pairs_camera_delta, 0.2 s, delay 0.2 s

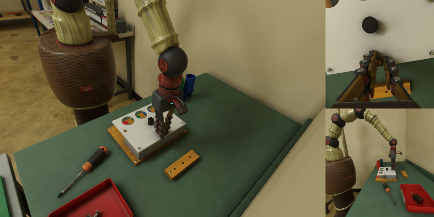R 1 82 675, -9 76 64, 84 -29 46, 14. Base. Camera 581, 9 -76 -64

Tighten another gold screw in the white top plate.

position x=+0 y=+0 z=+0 rotation rx=+0.0 ry=+0.2 rz=+0.1 grip=-7 | base forward=+0 left=+0 turn_left=+0.0
